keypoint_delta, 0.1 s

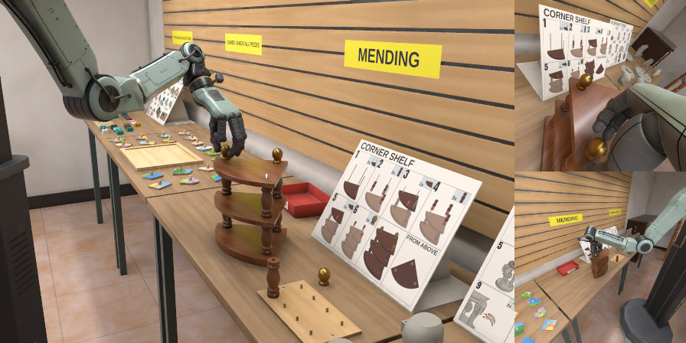R -84 325 1301, 1 100 0, 69 0 -72, 45, tips 19 24 148, 31 88 150, 8 88 150, -13 48 79. Base. Camera 576, 0 29 96, 100 0 0

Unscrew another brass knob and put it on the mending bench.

R500500500505501495495501505t500504500i500495500m500494500r500500500 B500500500
